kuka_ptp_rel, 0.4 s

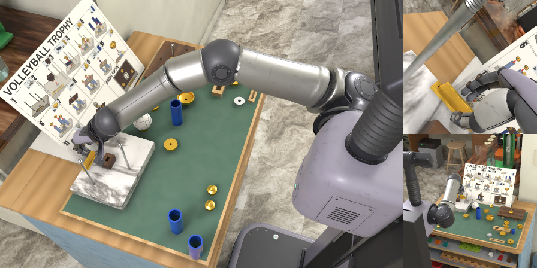R joints 112 -9 20 60 -61 -24 59, 661 20 67, 1 -1 -100, 100 4 1, 26, tips 13 20 105, 20 59 106, 5 59 105, -8 34 55. Torso joints 747. Base. Camera 207 372 866, 19 -53 -83, -94 -33 -1

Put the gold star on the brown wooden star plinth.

PTP_REL {A1 2.65, A2 1.05, A3 1.87, A4 1.03, A5 1.23, A6 -1.98, A7 -2.18}
GRIP(26.1)
